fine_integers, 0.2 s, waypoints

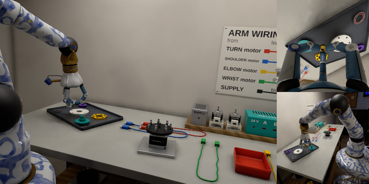R 520 -53 66, 11 -5 -99, 97 -19 12, 14, tips 0 -15 132, 14 8 132, -12 7 132. Base. Camera -427 -305 346, 98 -2 -21, -1 -100 6
51953,-5273,6558,23366,19242,796,1431,0,-1540,13221,1382,824,13218,-1197,721,13154,0,0,0

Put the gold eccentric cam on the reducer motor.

50898,-7110,8944,24556,16186,2013,0,0,-1299,13068,1083,623,13018,-947,521,13054,-1,0,0
